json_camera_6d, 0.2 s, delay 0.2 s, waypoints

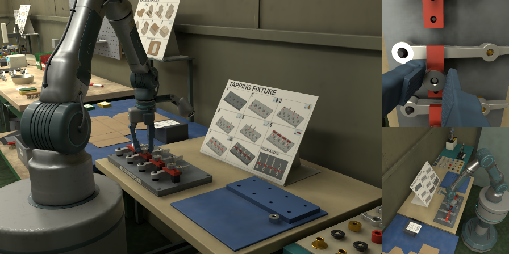R -147 76 1519, 3 96 27, 96 -10 26, 26. Base. Camera 560, -3 -96 -28
{"arm": {"position": [-0.147, 0.076, 1.519], "rotation": [-0.273, -0.258, 0.927, 0.962, -0.099, 0.256], "gripper": 0.026}, "base": [0.000, 0.000, 0.000]}

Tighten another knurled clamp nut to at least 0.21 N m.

{"arm": {"position": [-0.146, 0.077, 1.513], "rotation": [0.127, -0.276, 0.953, 0.992, 0.014, -0.128], "gripper": 0.000}, "base": [0.000, 0.000, 0.000]}
